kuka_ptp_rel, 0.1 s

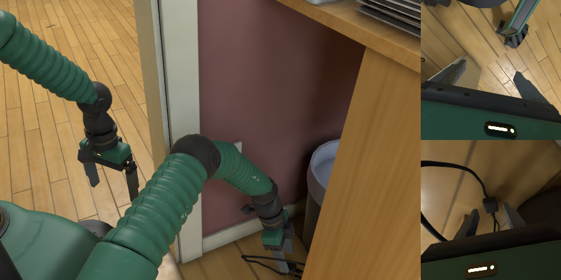R joints -17 78 -21 70 0 32 87, 596 -254 71, 9 -34 -93, 97 26 0, 56. L joints -12 8 1 135 -1 37 25, 348 131 323, 0 0 -100, -20 98 0, 110. Torso joints 9. Base. Camera -28 -448 981, 63 47 -61, 60 -80 0

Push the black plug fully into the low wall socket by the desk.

R: PTP_REL {A1 0.44, A2 1.38, A3 0.04, A4 -1.42, A5 0.09, A6 -0.01, A7 0.01}
